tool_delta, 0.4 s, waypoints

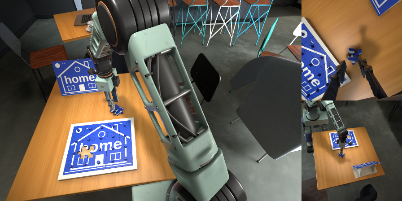R -188 578 487, 0 100 -1, 17 1 98, 40. Base. Camera 663, 0 76 65, 100 0 0

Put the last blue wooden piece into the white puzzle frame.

R501510505499500492500 B500500500
